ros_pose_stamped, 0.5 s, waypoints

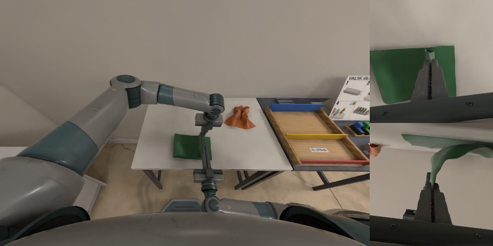R 423 -107 84, 100 -1 -7, 1 100 7, 3. L 525 -108 78, 10 7 -99, -1 -100 -7, 3. Base. Head 0 52. Camera 130 -1 687, 61 0 -79, 0 -100 0
right_pose: {position: {x: 0.4234, y: -0.1069, z: 0.0837}, orientation: {x: 0.027, y: 0.730, z: 0.021, w: 0.682}}
right_gripper: {position: 0.0027}
left_pose: {position: {x: 0.5251, y: -0.1081, z: 0.0784}, orientation: {x: -0.998, y: 0.006, z: -0.051, w: 0.034}}
left_gripper: {position: 0.0028}
base: {forward: 0.0000, left: 0.0000, turn_left: 0.000}
head: {pan: -0.001, tilt: 0.907}

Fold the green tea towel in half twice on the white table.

right_pose: {position: {x: 0.4213, y: -0.1369, z: 0.0397}, orientation: {x: 0.146, y: 0.715, z: 0.148, w: 0.668}}
right_gripper: {position: 0.0000}
left_pose: {position: {x: 0.5231, y: -0.1361, z: 0.0384}, orientation: {x: -0.977, y: 0.014, z: -0.053, w: 0.208}}
left_gripper: {position: 0.0000}
base: {forward: 0.0000, left: -0.0004, turn_left: 0.000}
head: {pan: 0.000, tilt: 0.907}
